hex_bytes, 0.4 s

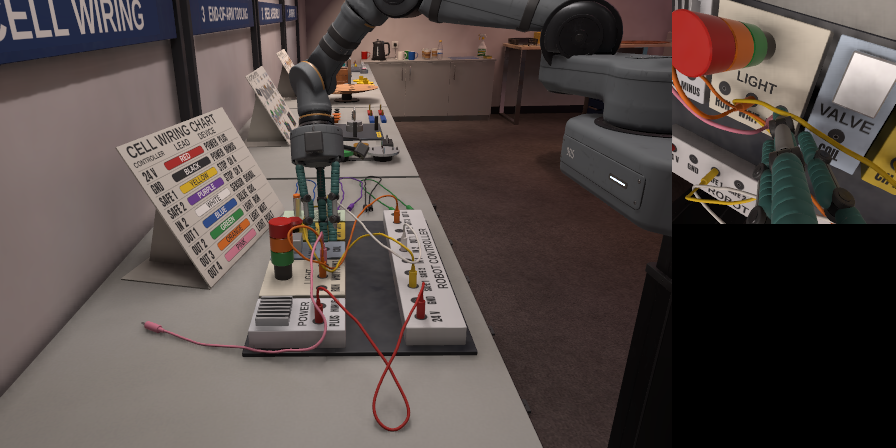R -32 385 903, 5 90 -43, -84 27 47, 28. Base. Camera 475, -1 37 93, 100 2 0

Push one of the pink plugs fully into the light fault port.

7FC80676D800800800C80800800800
